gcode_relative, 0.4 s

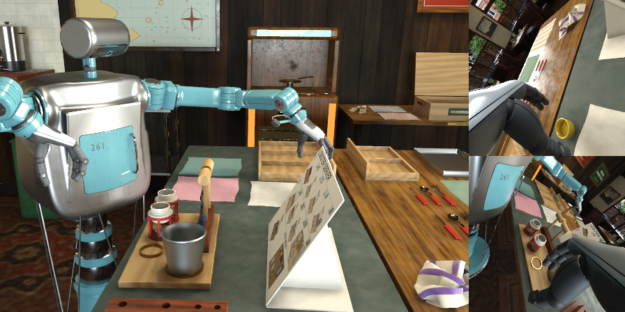R 377 -299 263, 0 0 -100, 17 99 0, 50, tips 16 14 125, 21 80 126, 4 79 125. L 575 522 166, -5 22 -97, -99 -15 2, 80, tips 15 1 124, 21 -94 126, 4 -94 126. Base. Camera 1290 -779 601, -61 74 -28, 77 64 1

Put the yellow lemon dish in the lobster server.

T1 G91 G1 X0.0 Y0.0 Z0.0 A0.0 B0.0 C0.0 S50.3
T2 G91 G1 X25.4 Y53.1 Z-46.0 A1.6 B-0.1 C9.0 S79.7
